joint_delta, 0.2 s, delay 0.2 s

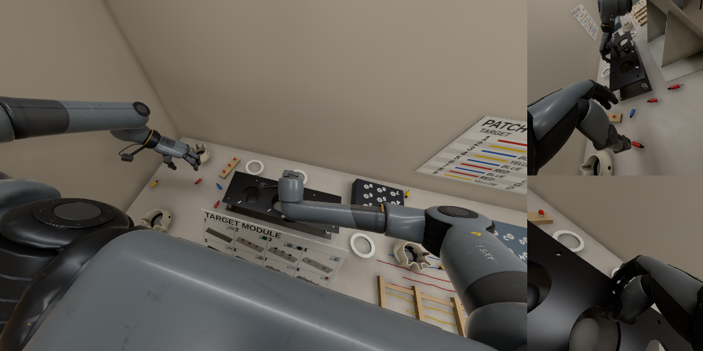R joints 52 30 -94 100 12 -72 104, 484 41 100, -1 2 -100, 100 2 -1, 48, tips 17 14 124, 26 78 125, 6 78 124, -14 43 56. L joints 37 103 -69 103 145 -46 -91, 411 434 192, 0 0 -100, -36 93 0, 70, tips 17 -4 124, 27 -90 125, 6 -90 125, -13 -40 66. Torso joints 813. Base. Head 17 57. Camera 118 21 754, 52 16 -84, 29 -96 0

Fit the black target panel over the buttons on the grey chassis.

R490483488464490522509485t504539488i498479496m500482495r500500500 L499500500500501500498499t500500500i500500500m500500500r500500500 B500500500
